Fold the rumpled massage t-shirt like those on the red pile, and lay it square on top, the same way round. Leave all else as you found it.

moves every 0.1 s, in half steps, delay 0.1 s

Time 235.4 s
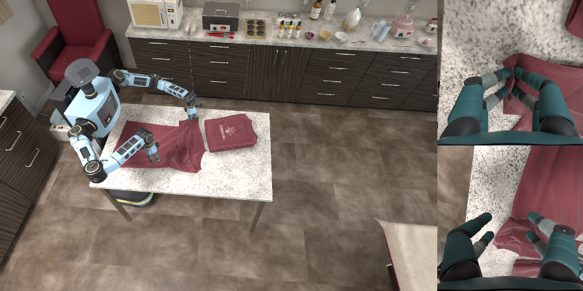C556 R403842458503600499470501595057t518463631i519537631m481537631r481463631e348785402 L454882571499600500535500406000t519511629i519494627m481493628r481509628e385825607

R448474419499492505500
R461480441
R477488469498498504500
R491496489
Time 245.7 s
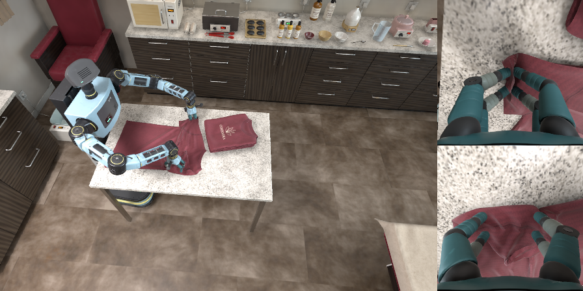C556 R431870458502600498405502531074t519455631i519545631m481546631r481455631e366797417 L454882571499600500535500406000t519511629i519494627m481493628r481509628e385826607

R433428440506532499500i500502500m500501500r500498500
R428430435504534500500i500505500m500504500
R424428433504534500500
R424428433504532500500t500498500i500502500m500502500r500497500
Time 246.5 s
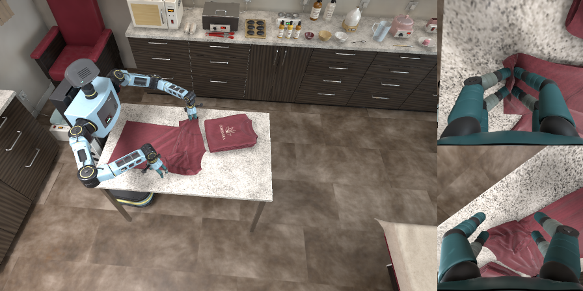C556 R409847437506600502422503563078t519453631i519547631m481547632r481453631e336788396 L454882571499600500535500406000t519511629i519494627m481493628r481509628e385826607

R430430434504534500500
R443446450503526501500r500499500
hold
R485488490
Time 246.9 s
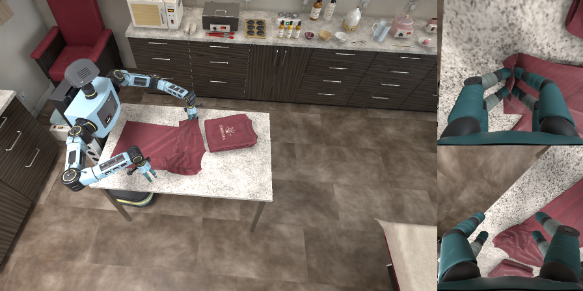C556 R399837428508600504434503575081t519452631i519549631m481548632r481452631e325787393 L454882571499600500535500406000t519511629i519494627m481493628r481509628e385826607

hold
R497498499501500502500
hold
hold
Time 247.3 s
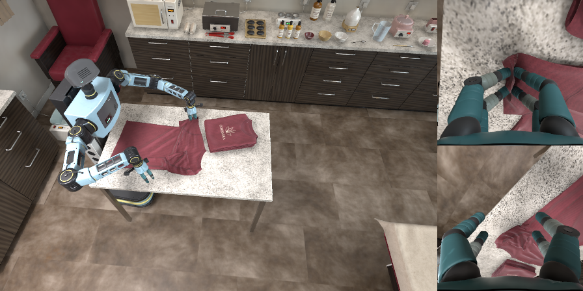C556 R397836426507600504436502577081t519452631i519549631m481548632r481452631e323787393 L454882571499600500535500406000t519511629i519494627m481493628r481509628e385826607

L495474491501506497500
L494448478500514496500
L493430467500520496500
L491424461500520496500
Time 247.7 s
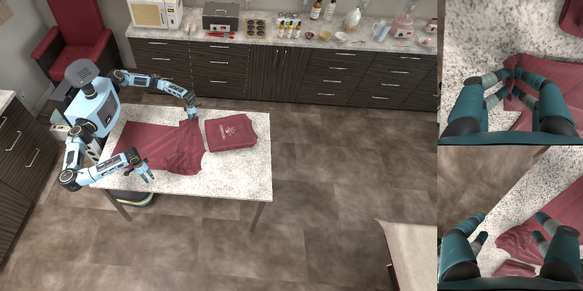C556 R397835426507600504436501577081t519452631i519549631m481548632r481452631e323787393 L454877569500600500530500405000t519511629i519494627m481493628r481509628e386824608

L490424455501520495500
L488428447501520495500
L488430440501522495500
L485434435500522496500
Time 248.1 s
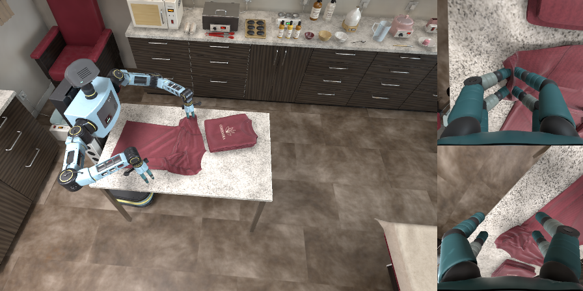C556 R397835426507600504436501577081t519452631i519549631m481548632r481452631e323787393 L452865561504600501519500402000t519511629i519494627m481493628r481509628e388821606

L484440428500522496500
L482446425500520496500
L482450420500522496500e528480461
L482454418500522496500e531468461
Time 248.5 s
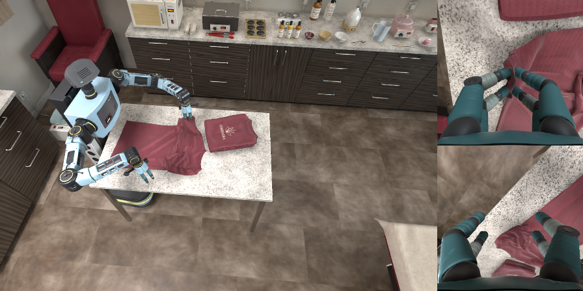C556 R397835426507600504436501577081t519452631i519549631m481548632r481452631e323787393 L450856550506600500508500400000t519511629i519494627m481493628r481509628e391820602

L486460416501522495500e531464459
L485468414501520495500e527472452
L483478411499520494500
L482484409499520494500
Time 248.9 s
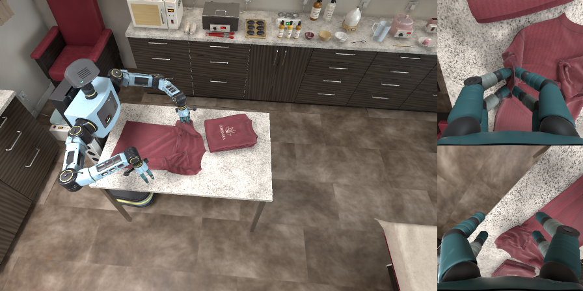C556 R397835426507600504436501577081t519452631i519549631m481548632r481452631e323787393 L448849535509600500496501400000t519511629i519494627m481493628r481509628e396815595

L481492407499522494500
L482498409500522496500
L484506408500522496500
L486512409499520494500
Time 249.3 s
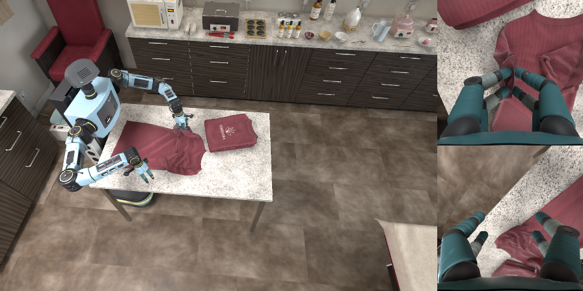C556 R397835426507600504436501577081t519452631i519549631m481548632r481452631e323787393 L445848520512599499484501401000t519511629i519494627m481493628r481509628e399813585

L488518412499520494500
L486524416500522493500
L485532418500522493500
L485538418499522494500
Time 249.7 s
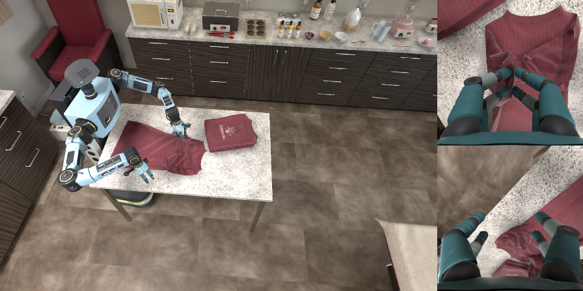C556 R397835426507600504436501577081t519452631i519549631m481548632r481452631e323787393 L443851502515599498470503405000t519511629i519494627m481493628r481509628e400812571

L486544425499520494500
L487548429499522494500
L488552435498522492500
L489558442498522492500
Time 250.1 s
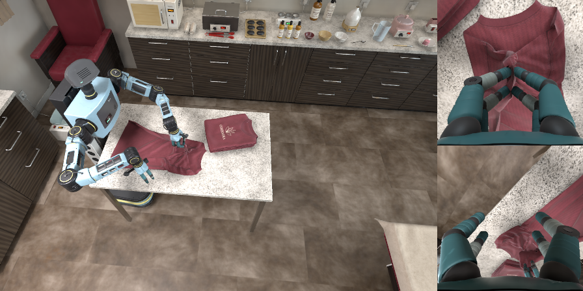C556 R397835426507600504436501577081t519452631i519549631m481548632r481452631e323787393 L441859489518598496459504409000t519511629i519494627m481493628r481509628e398813561

L490564448498522492500
L490568455499522494500
L491570461499520494500e477524460
L493568467499520494500e475524466
